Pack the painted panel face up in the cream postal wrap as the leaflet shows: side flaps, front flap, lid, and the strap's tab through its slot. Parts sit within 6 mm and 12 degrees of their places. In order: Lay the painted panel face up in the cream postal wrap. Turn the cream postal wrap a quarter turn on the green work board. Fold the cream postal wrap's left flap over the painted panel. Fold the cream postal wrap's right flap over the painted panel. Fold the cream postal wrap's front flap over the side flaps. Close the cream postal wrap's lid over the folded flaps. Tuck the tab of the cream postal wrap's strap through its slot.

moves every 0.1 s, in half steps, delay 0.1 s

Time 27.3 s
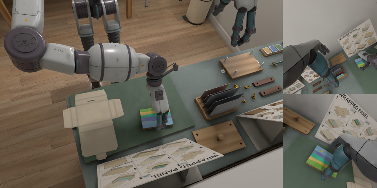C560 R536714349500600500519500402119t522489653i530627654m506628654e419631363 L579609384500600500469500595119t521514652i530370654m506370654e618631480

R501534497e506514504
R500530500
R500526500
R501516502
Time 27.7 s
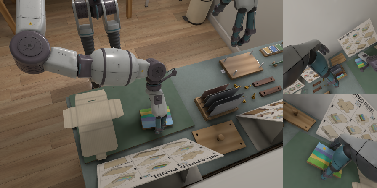C560 R536721349500600500518500402119t522489653i530627654m506628654e420635364 L579609383500600500469500595119t521514652i530370654m506370654e618631480

hold
R500500500
hold
hold
hold
R501500502
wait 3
Rt500506501i500494501m500496500
Rt500509501i500490501m500493500
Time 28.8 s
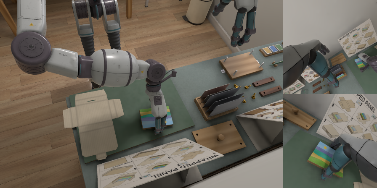C560 R536721349500600500518500402118t522489653i530627654m506628654e420635364 L579609383500600500469500595119t521514652i530370654m506370654e618631480

Rt500511500i500488500m500490500
Rt499510500i500494500m500490500
Rt499503500i500496500m500495500
Rt500498500i500499500m500495500
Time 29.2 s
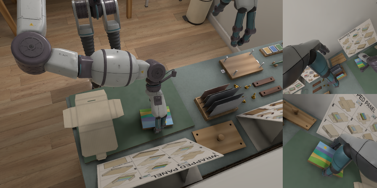C560 R536721349500600500518500402096t521501653i530616654m506617654e420635364 L579609383500600500469500595119t521514652i530370654m506370654e618631480

Rt500506500i500496500m500498500
Rt501519501i500490501m500495500
Rt501531500i500483501m500492500
Rt501531499i500481501m500490500
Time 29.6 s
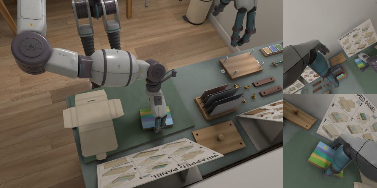C560 R536721349500600500518500402093t521502653i530615654m506615654e420635364 L579609383500600500469500595119t521514652i530370654m506370654e618631480

Rt501529499
Rt501527499
Ri499482500
Rt501526499m500491499
Rt501525500i499483501
Rt501524500i500484501m500492500
Rt501523500i500485501
Rt501522500i500486501m500493500
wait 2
R500476500t501523500i500485501
R496454502
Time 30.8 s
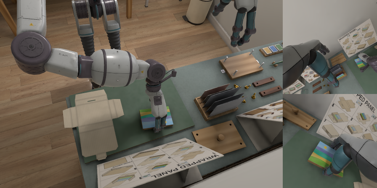C560 R536721349500600500518500402092t521502653i530614655m506615655e420635364 L579609383500600500469500595119t521514652i530370654m506370654e618631480

R480446501500498500500e475466490
R457458503e455468488
R424474503500498500500e426476489
R401490505503496501500e404486493
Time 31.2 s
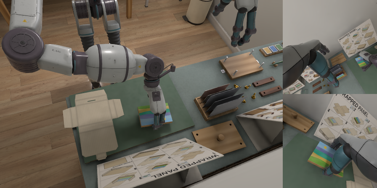C560 R530711350500600499519499402092t521502653i530614655m506615655e410629361 L580609384500600500469500595119t521514652i530370654m506370654e618631480

R392498505503496501500e393488498
R392500505500496500500e393486504
R393502507e394488511
R393502504501496502500e392486516
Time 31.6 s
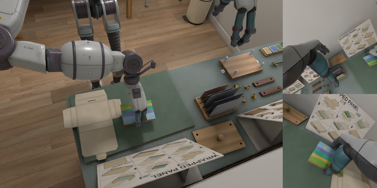C560 R507711351500600499522499402092t521502653i530614655m506615655e387626362 L579609383500600500469500595119t521514652i530370654m506370654e618631480

R393500504503496501500e392484520
R392500505503496501500e392484525
R393502507e393484531
R392500505501496502500e394482537
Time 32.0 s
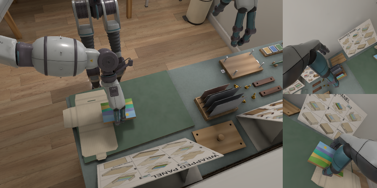C560 R484711352500600500524500403092t521502653i530614655m506615655e364623367 L579609383500600500469500595119t521514652i530370654m506370654e618631480

R394500506e395482544
R401510507500498500500e404486546
R434524505500498500500
R466538503
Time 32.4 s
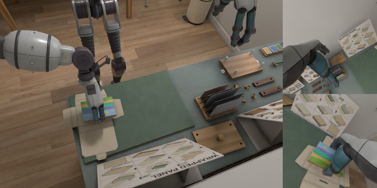C560 R463712353500600499526499404092t521502653i530614655m506615655e345621376 L579609384500600500469500595119t521514652i530370654m506370654e618631480

R489530501
R499510498
hold
hold
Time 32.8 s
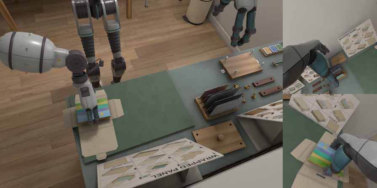C560 R461717353500600500527500404092t521502653i530614655m506615655e344622377 L580609383500600500469500595119t521514652i530370654m506370654e618631480

hold
hold
R501510502
R501520502
